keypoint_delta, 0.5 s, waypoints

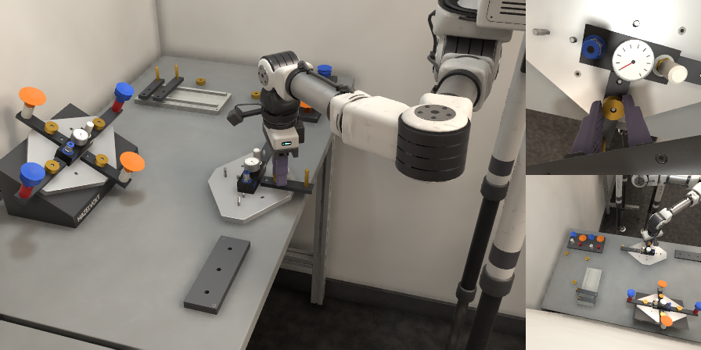R 28 673 994, 1 100 0, -19 0 98, 23. Base. Camera 1573, 0 56 83, 100 1 0

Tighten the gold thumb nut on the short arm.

R500500500454500505546500495 B500500500
